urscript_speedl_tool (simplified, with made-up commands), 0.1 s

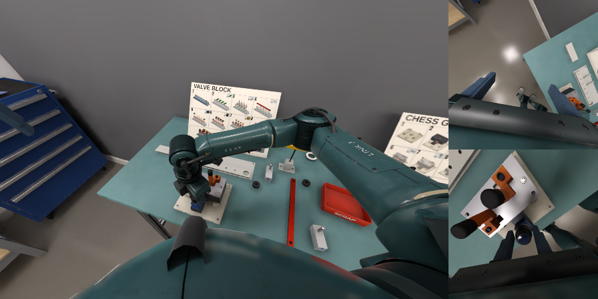R -92 451 236, 0 100 0, 70 0 -72, 38. L -460 187 217, -13 97 22, 87 0 50, 110. Base. Head -10 45. Camera 1396, 0 71 71, 100 0 0

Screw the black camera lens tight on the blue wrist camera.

right: speedl(in_tool([0.000, -0.005, 0.000, 0.00, 0.00, -2.26]), a=5)
right: rq_move(167)
left: speedl(in_tool([0.000, 0.000, 0.000, 0.00, 0.00, 0.00]), a=5)
left: rq_move(0)
set_base([0.000, 0.000, 0.00])
set_head([0.00, 0.00])
